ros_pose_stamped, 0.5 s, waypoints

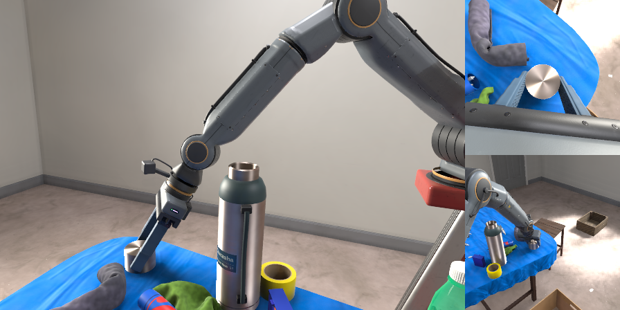R 752 352 27, 42 27 -86, 54 -84 0, 66. Camera 351 898 428, 32 -92 -24, -94 -33 4
pose: {position: {x: 0.7522, y: 0.3523, z: 0.0266}, orientation: {x: -0.926, y: -0.274, z: -0.251, w: 0.072}}
gripper: {position: 0.0659}

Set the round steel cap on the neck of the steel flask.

pose: {position: {x: 0.7341, y: 0.3544, z: 0.1263}, orientation: {x: -0.918, y: -0.298, z: -0.249, w: 0.080}}
gripper: {position: 0.0564}
